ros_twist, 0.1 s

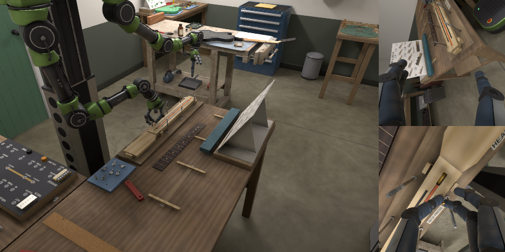R 296 173 943, -5 -2 -100, -76 -65 6, 7, tips 0 -5 144, 12 31 147, -12 8 144. L 262 715 1049, 47 -71 -52, -47 30 -83, 126, tips 0 75 145, 12 -74 147, -12 -74 147. Base. Camera 1050 -846 1787, -38 73 -57, 88 48 2

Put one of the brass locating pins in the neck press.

right_twist: {linear: {x: 0.000, y: 0.000, z: 0.000}, angular: {x: 0.00, y: 0.00, z: 0.00}}
right_gripper: {position: 0.000}
right_thumb: {thumb_x: 0.000, thumb_y: 0.000, thumb_z: 0.000}
right_index: {index_x: 0.000, index_y: 0.000, index_z: 0.000}
right_middle: {middle_x: 0.000, middle_y: 0.000, middle_z: 0.000}
left_twist: {linear: {x: 0.000, y: 0.000, z: 0.000}, angular: {x: 0.00, y: 0.00, z: 0.00}}
left_gripper: {position: 0.126}
left_thumb: {thumb_x: 0.000, thumb_y: 0.000, thumb_z: 0.000}
left_index: {index_x: 0.000, index_y: 0.000, index_z: 0.000}
left_middle: {middle_x: 0.000, middle_y: 0.000, middle_z: 0.000}
cmd_vel: {linear: {x: 0.000, y: 0.000}, angular: {z: 0.00}}
